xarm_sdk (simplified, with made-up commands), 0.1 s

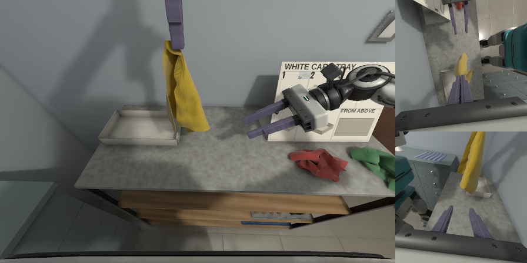R 437 -161 1049, 2 82 -57, 100 -2 0, 50. L 469 40 1269, 0 0 -100, -100 2 0, 2. Base. Head 0 49. Camera 148 0 1354, 66 0 -75, 0 -100 0
right.set_servo_cartesian([436.8, -160.8, 1048.7, -179.8, -55.2, 88.5])
right.set_gripper_position(333)
left.set_servo_cartesian([468.6, 40.4, 1268.8, -179.7, -0.2, -91.0])
left.set_gripper_position(15)
base.move(0.0, 0.0, 0.0)
head.move(0.0, 48.6)

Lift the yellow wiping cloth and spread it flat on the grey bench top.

left.set_servo_cartesian([468.6, 40.3, 1268.9, -179.7, -0.2, -91.0])
left.set_gripper_position(37)
base.move(-0.1, 0.0, 0.0)
head.move(0.2, 48.5)
